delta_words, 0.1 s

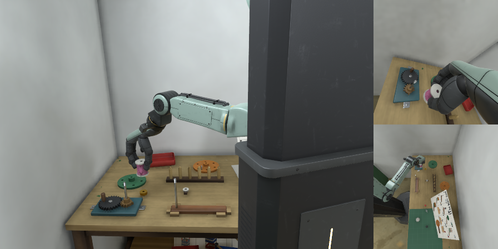R -180 409 885, -1 100 -1, -80 0 61, 28, tips 20 31 148, 30 78 150, 8 79 150, -13 52 68. Base. Camera 1321, -1 29 96, 100 5 0

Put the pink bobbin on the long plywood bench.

R right 40 down 15 away 26 tipaway 1 cw 6 close 15t499510498i500497499m500494498r500499500 B500500500
